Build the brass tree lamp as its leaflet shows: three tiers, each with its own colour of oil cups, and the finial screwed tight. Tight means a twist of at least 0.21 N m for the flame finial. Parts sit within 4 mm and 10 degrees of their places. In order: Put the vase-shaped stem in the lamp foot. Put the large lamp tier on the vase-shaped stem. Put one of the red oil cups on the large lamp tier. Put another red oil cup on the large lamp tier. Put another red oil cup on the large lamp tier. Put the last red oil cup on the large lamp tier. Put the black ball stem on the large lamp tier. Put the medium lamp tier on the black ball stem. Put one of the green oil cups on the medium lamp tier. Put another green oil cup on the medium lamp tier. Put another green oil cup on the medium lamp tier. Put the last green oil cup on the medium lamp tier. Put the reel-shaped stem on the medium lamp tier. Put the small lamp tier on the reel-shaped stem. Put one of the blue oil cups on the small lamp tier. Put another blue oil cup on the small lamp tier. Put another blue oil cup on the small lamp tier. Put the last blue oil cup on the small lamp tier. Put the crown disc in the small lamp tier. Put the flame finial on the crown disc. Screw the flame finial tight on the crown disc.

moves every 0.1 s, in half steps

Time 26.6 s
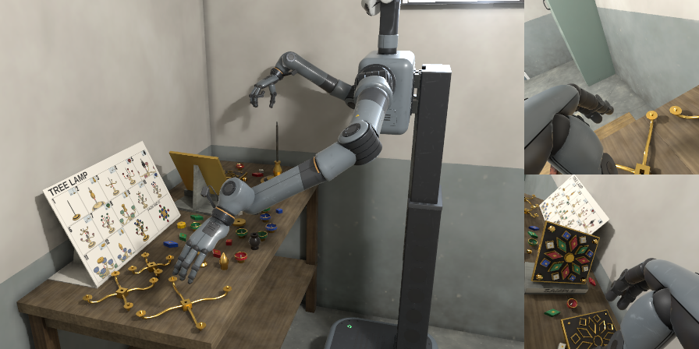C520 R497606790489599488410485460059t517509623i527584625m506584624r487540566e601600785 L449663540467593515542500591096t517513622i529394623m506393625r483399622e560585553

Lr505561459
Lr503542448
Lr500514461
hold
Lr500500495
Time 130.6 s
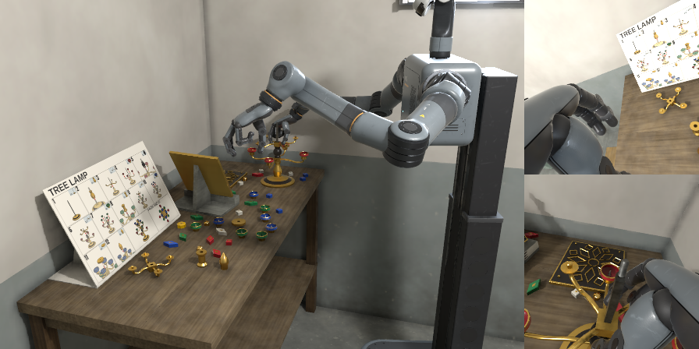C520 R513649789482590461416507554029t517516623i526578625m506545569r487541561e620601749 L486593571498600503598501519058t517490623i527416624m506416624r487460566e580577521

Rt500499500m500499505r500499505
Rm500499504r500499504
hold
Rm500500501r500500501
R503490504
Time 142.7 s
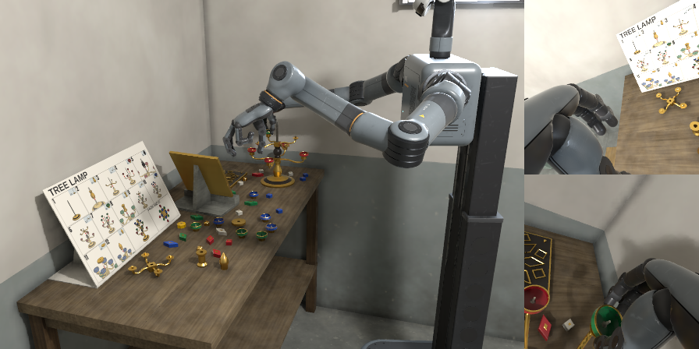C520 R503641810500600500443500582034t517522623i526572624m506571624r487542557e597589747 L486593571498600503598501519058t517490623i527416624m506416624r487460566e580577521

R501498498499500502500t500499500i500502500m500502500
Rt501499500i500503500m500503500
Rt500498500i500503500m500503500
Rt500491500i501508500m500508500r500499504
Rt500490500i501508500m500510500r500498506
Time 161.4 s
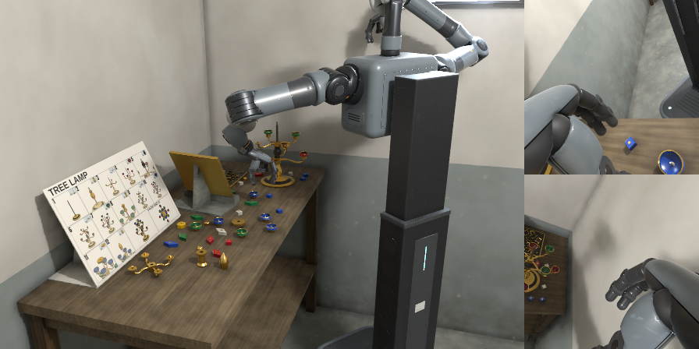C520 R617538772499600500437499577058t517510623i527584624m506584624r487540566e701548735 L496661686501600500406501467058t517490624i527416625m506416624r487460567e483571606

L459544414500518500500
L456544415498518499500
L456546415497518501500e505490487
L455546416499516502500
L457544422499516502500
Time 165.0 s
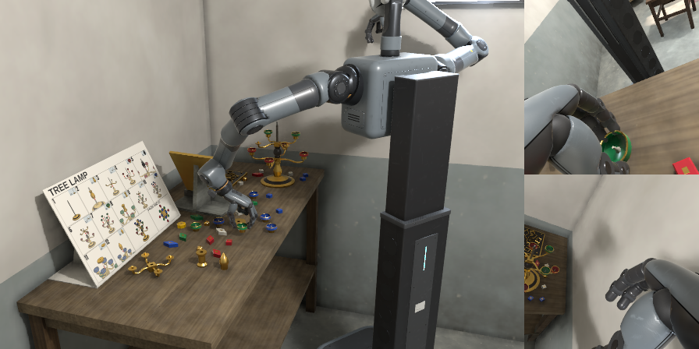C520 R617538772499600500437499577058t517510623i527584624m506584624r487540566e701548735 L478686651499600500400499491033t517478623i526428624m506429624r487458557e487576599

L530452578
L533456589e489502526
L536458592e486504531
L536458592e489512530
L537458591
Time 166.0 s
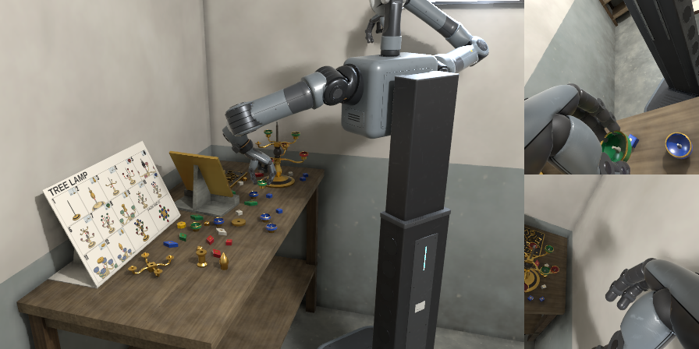C520 R617538772499600500437499577058t517510623i527584624m506584624r487540566e701548735 L497662699500600499400500492033t517478623i526428624m506429624r487458557e482583618

L536458592503498499500
L536458592
L535460590e501512577
L535458590
L537458591
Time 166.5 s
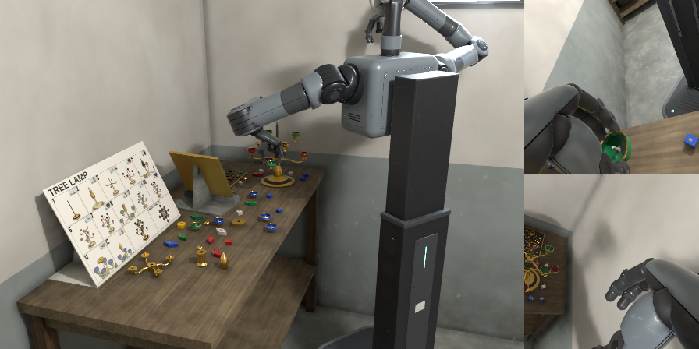C520 R617538772499600500437499577058t517510623i527584624m506584624r487540566e701548735 L507650724500600500400500492033t517478623i526428624m506429624r487458557e482588638

L536458592
L536458592
L536458592
L537458591
L535458590t503482496r500499499
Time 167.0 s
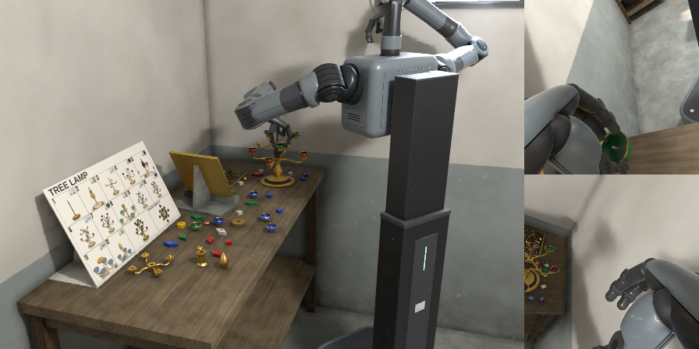C520 R617538772499600500437499577058t517510623i527584624m506584624r487540566e701548735 L517639749500600499400500492033t517478623i526428624m506429624r487458557e488588662

L532462582
L527470570
L519486550
L512500533
L505504516
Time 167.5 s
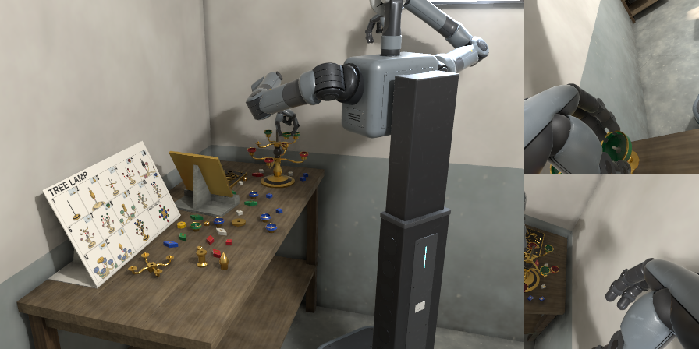C520 R617538772499600500437499577058t517510623i527584624m506584624r487540566e701548735 L524633766500600499400499492033t518478623i526428624m506429624r486457556e497584679

hold
hold
L501498498
L501500498
L500510500
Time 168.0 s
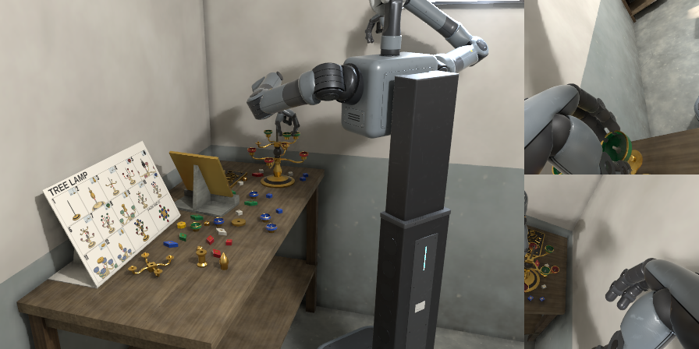C520 R617538772499600500437499577058t517510623i527584624m506584624r487540566e701548735 L524634766499600500400499492033t518478623i526428624m506429624r486457556e497584679

L500518500498500499500
L500522500
L500524500
L500522500
L500516500
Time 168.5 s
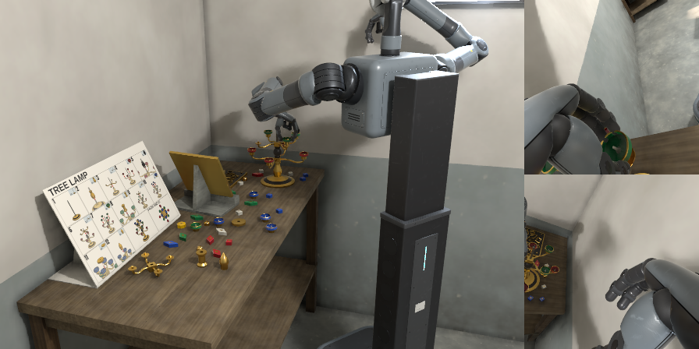C520 R617538772499600500437499577058t517510623i527584624m506584624r487540566e701548735 L524639766500600499400500492033t518478623i526428624m506429624r486457556e499586680

L500512500
L501512498
hold
hold
L500500500
hold
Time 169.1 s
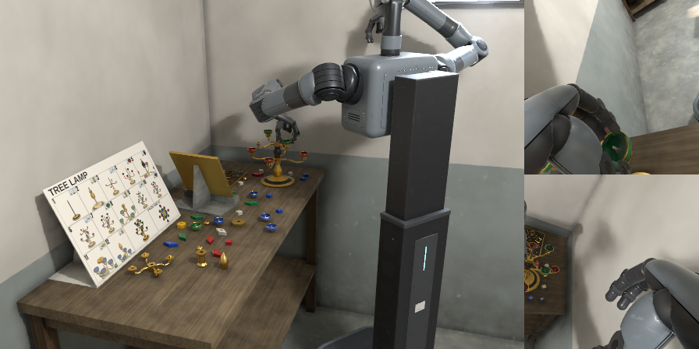C520 R617538772499600500437499577058t517510623i527584624m506584624r487540566e701548735 L524642766500600499400500492033t518478623i526428624m506429624r486457556e499587680

Lt501486497i499507499m500506498
Lt500495499i500503499m500502499
L500498500t500501500i500499500m500499500
Lt500501500i500499500m500499500
Lt500502500i500498500m500498500
Lt500502500i500498500m500498500
Lt500505500i501495500m500494500r500501502
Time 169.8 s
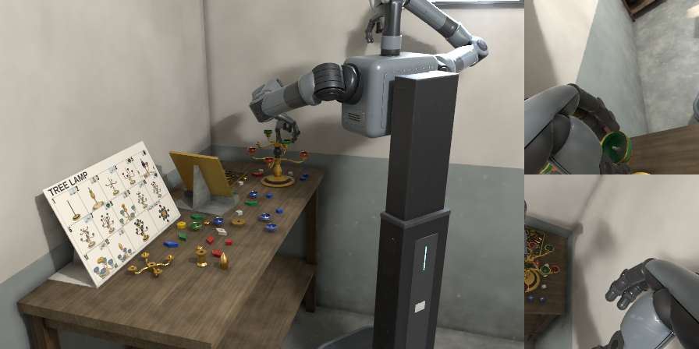C520 R617538772499600500437499577058t517510623i527584624m506584624r487540566e701548735 L524641766500600499400500492039t517481623i526426625m506426624r486457556e499587680

Lt500510500i501491500m500490500r500501505
Lt500508500i501492500r500500506
Lr500501505
Li500498500r500501505
L500496500r500501504
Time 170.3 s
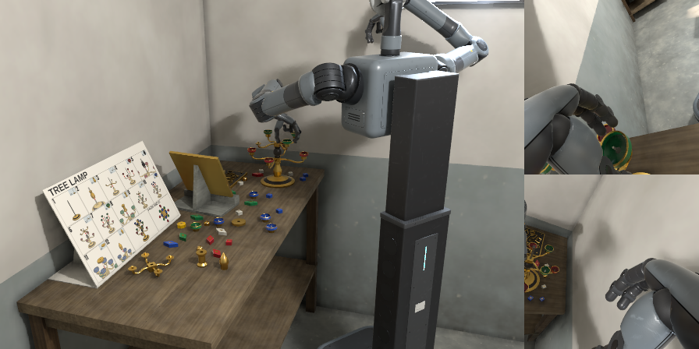C520 R617538772499600500437499577058t517510623i527584624m506584624r487540566e701548735 L524641766500600499400500492057t517490623i527417625m506417624r487459563e499587680

L500478500r500501503e491486500
L496456498500498500500
L484438492500488500500
L464432482500478500500
L435454469501472498500
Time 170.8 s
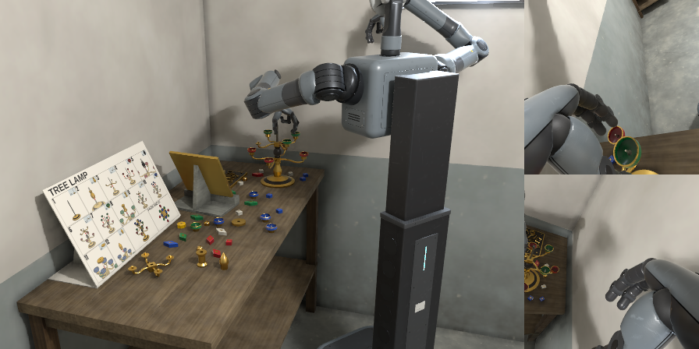C520 R617538772499600500437499577058t517510623i527584624m506584624r487540566e701548735 L520629765499600499401499483057t517490623i527416625m506416624r487460566e494583676

L413486455501470498500
L409510440498468499500e457500417
L417522430498468499500
L432530418500470500500
L445530409500470500500
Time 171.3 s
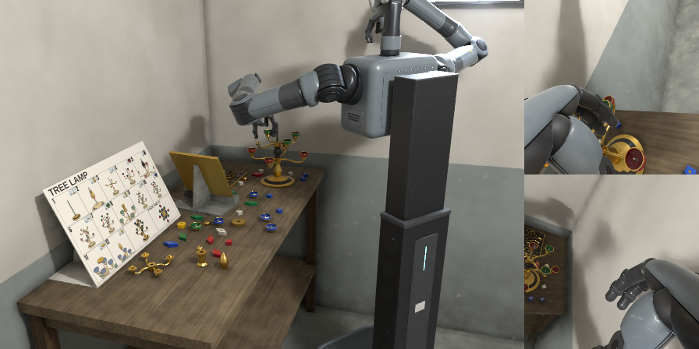C520 R617538772499600500437499577058t517510623i527584624m506584624r487540566e701548735 L498631748500600500411500455058t517490623i527416625m506416624r487460566e483584652

L454530402500468500500
L459530400500468500500
L463532400500470500500e496470385
L466532399500470500500e502458391
L470532397500470500500e509446395
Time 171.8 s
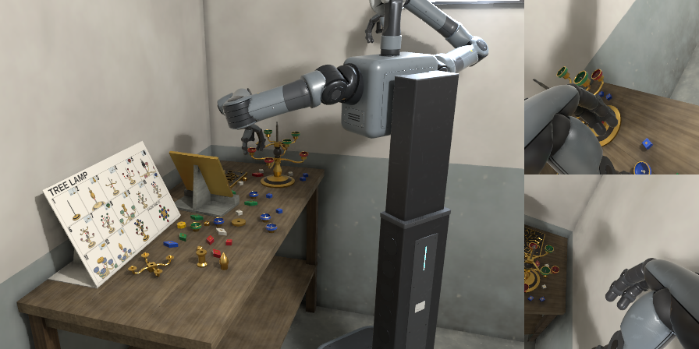C520 R617538772499600500437499577058t517510623i527584624m506584624r487540566e701548735 L486640721500600500428500431058t517490623i527416625m506416624r487460566e480578620

L474532397500470500500
L473532399498470499500
L471532400498470499500
L465534401500470500500
L462536402500470500500
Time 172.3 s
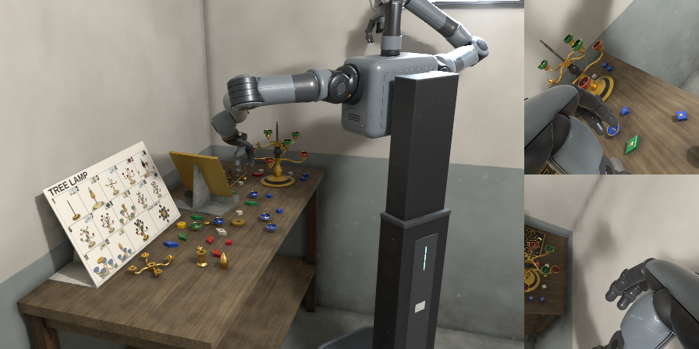C520 R617538772499600500437499577058t517510623i527584624m506584624r487540566e701548735 L478649694500600501452501412058t517490623i527416625m506416624r487460566e485557599

L456538406498470499500
L447538410498470499500
L436540418500468500500
L426540429500468500500e504502493
L414540445500468500500
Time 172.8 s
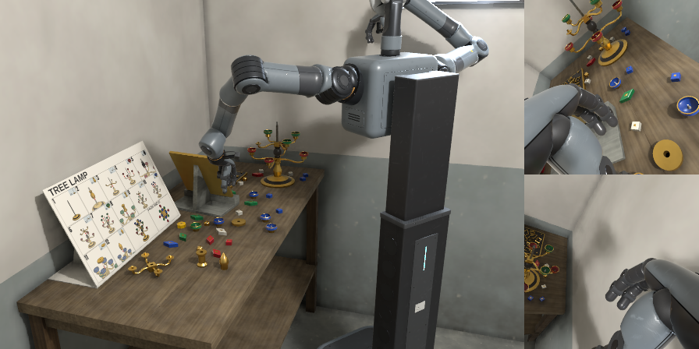C520 R617538772499600500437499577058t517510623i527584624m506584624r487540566e701548735 L462659670500600501480501402058t517490623i527416625m506416624r487460566e488547597

L405540462500468500500
L403544475498468499500
L404548487499468502500
L419554492499472502500
L440558494499476502500
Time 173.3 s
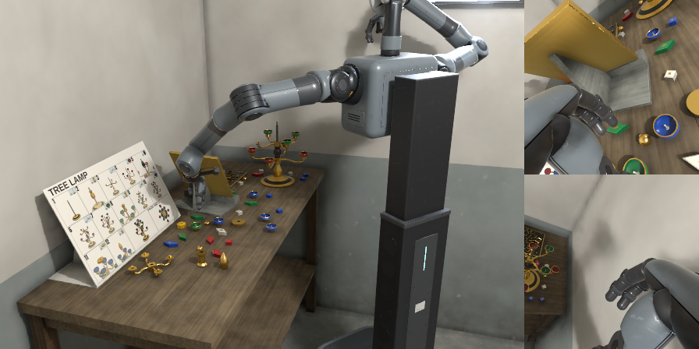C520 R617538772499600500437499577058t517510623i527584624m506584624r487540566e701548735 L437672664501600501509500400058t517490623i527416625m506416624r487460566e488567595

L465552498499480502500
L484540501499486502500
L496520500
hold
L500500500
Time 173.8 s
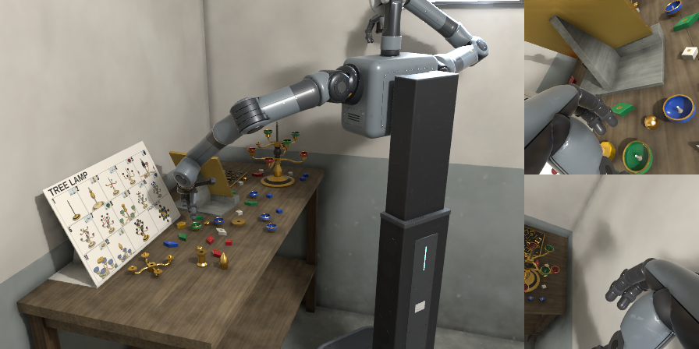C520 R617538772499600500437499577058t517510623i527584624m506584624r487540566e701548735 L432681664500600500519500402058t517490623i527416625m506416624r487460566e488576598

hold
L502502501
L504512500e497504505
L506522501
L505530503
